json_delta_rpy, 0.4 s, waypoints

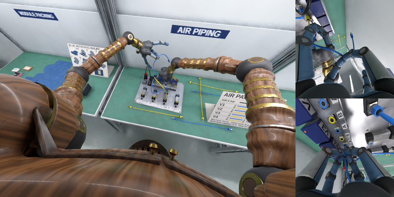R 773 64 101, 14 35 -93, -44 86 26, 9, tips 0 -14 178, 15 0 179, 1 15 178, -14 -1 178. L 846 121 306, 29 -75 -60, 87 46 -16, 0, tips 0 6 164, 115 0 177, -1 -11 164, -116 0 177. Base. Camera 104 19 871, 49 13 -86, 25 -97 0

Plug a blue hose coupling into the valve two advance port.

{"right": {"position": {"x": 0.2, "y": 0.3, "z": 0.2}, "rotation": {"roll": 0.0, "pitch": 0.1, "yaw": 0.0}, "grip": 0.00, "thumb": {"thumb_x": 0.0, "thumb_y": 15.0, "thumb_z": -9.0}, "index": {"index_x": -24.1, "index_y": -0.3, "index_z": -15.1}, "middle": {"middle_x": -1.9, "middle_y": -22.8, "middle_z": -14.5}, "ring": {"ring_x": 22.7, "ring_y": 1.0, "ring_z": -14.0}}, "left": {"position": {"x": 0.1, "y": 0.1, "z": 0.1}, "rotation": {"roll": -0.1, "pitch": 0.2, "yaw": 0.4}, "thumb": {"thumb_x": 0.0, "thumb_y": -17.7, "thumb_z": -17.6}, "index": {"index_x": -0.1, "index_y": 0.0, "index_z": 0.0}, "middle": {"middle_x": 1.0, "middle_y": 27.3, "middle_z": -25.8}, "ring": {"ring_x": 0.3, "ring_y": 0.0, "ring_z": 0.1}}, "base": {"forward": -0.2, "left": 0.1, "turn_left": 0.0}}
